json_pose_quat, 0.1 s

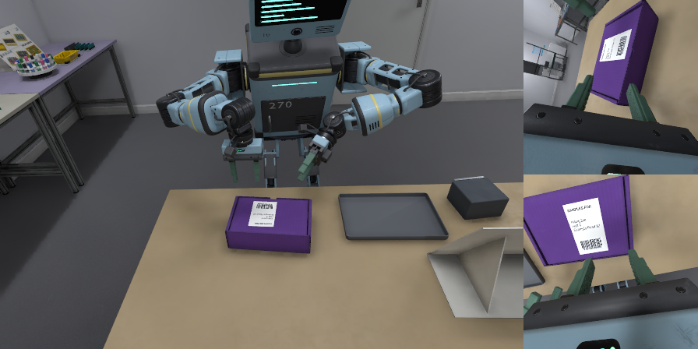R 573 -193 179, 9 1 -100, -11 -99 -2, 55. L 523 -17 141, 66 -62 -43, -52 4 -86, 55. Base. Camera 1372 -135 782, -80 -1 -60, 4 100 -6
{"right": {"position": [0.573, -0.193, 0.179], "rotation": [0.006, -0.997, 0.055, -0.044], "gripper": 0.055}, "left": {"position": [0.523, -0.017, 0.141], "rotation": [0.131, -0.458, 0.711, -0.517], "gripper": 0.055}, "base": [0.000, 0.000, 0.000]}

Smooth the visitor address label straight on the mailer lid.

{"right": {"position": [0.573, -0.194, 0.178], "rotation": [0.006, -0.997, 0.056, -0.044]}, "left": {"position": [0.523, -0.018, 0.141], "rotation": [0.130, -0.459, 0.711, -0.517]}}
